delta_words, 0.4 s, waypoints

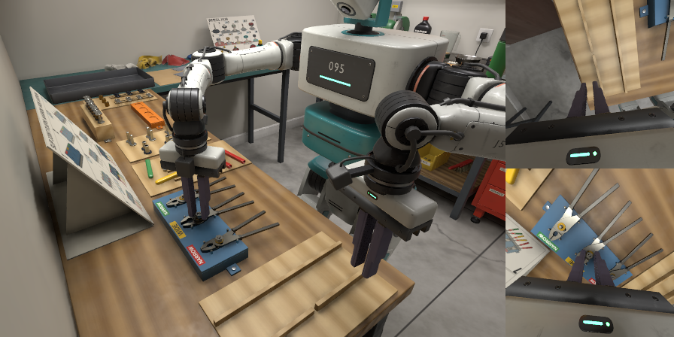R -123 464 559, 0 100 0, 96 0 -28, 21. L 189 408 357, 0 100 0, -47 0 88, 15. Base. Camera 521, 0 53 85, 100 -1 0

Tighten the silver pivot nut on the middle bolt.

R tipaway 0 close 21 L right 0 B500500500
